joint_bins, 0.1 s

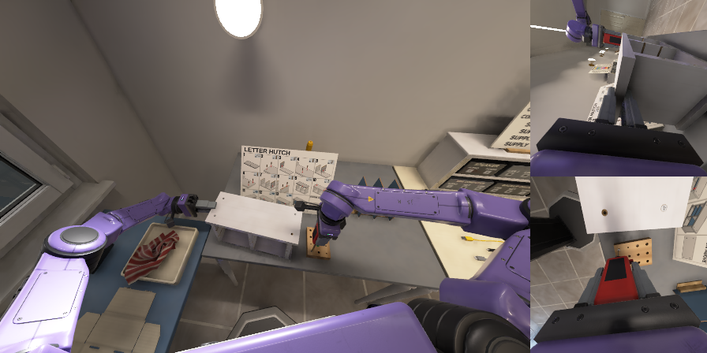R joints 107 74 60 139 55 93 -36, 342 -238 191, 0 0 -100, 95 -30 0, 46. L joints 76 28 50 47 61 -109 -7, 531 119 164, -24 -97 0, 0 0 -100, 16. Torso joints 845. Base. Head -10 48. Camera 127 -14 759, 66 -12 -74, -17 -98 0

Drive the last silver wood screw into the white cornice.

128 128 128 128 128 128 128 98 128 128 128 128 128 128 128 0 128 128 128 128 128 128
